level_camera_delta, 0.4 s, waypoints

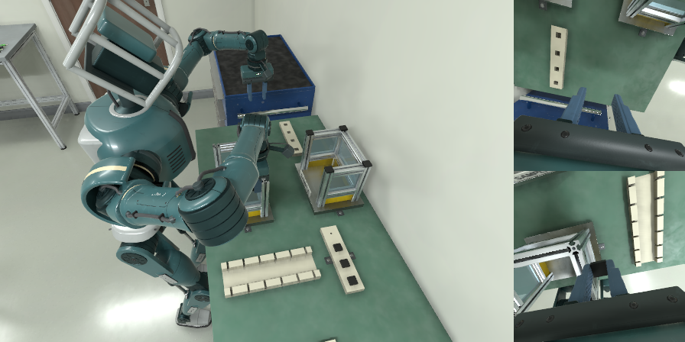R -1 627 541, 1 100 0, 20 0 -98, 24. L 1 596 960, 1 100 3, -98 1 -20, 43. Base. Camera 857, 0 73 69, 100 0 0

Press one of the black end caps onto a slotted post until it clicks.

R406498513500500501476 L500500500 B500500500
